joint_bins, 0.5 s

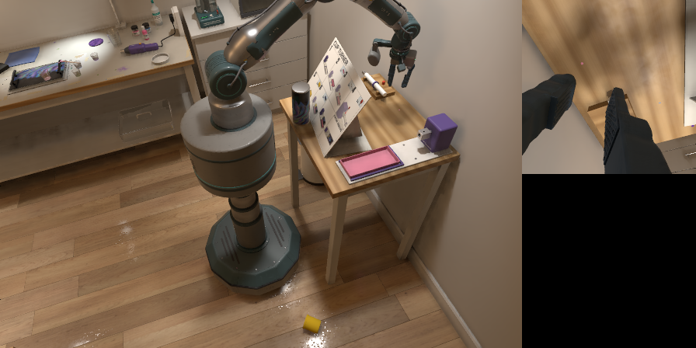R joints 5 49 81 9 46 -59, 694 -29 986, 8 11 -99, -73 68 2, 36. Torso joints 286. Base. Camera -141 -995 1843, 16 64 -75, 93 -34 -10

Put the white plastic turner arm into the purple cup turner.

123 138 123 144 127 51 102 128 128 128 128
